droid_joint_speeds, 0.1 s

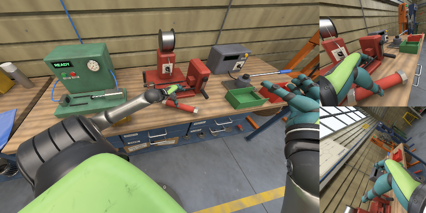R joints 31 13 -30 136 -6 -65 123, 519 -28 1267, 56 81 14, 82 -57 -2, 96, tips 15 -12 123, 21 106 124, 4 106 125, -13 107 122, -28 104 102. L joints 1 46 -6 121 21 -47 59, 550 293 975, 49 -35 -80, -87 -32 -39, 96, tips 15 12 123, 21 -106 124, 4 -106 125, -13 -107 122, -28 -104 102. Camera 107 53 1449, 48 45 -75, 68 -73 0

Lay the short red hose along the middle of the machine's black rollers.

[0.00, 0.00, 0.00, 0.01, 0.00, 0.00, 0.00, 0.00, 0.000, 0.000, 0.000, 0.000, 0.000, 0.000, 0.000, 0.000, 0.000, 0.000, 0.000, 0.000, 0.000, 0.000, 0.000, -0.02, -0.03, -0.01, 0.00, 0.05, -0.06, 0.04, 0.00, 0.000, 0.000, 0.000, 0.000, 0.000, 0.000, 0.000, 0.000, 0.000, 0.000, 0.000, 0.000, 0.000, 0.000, 0.000]
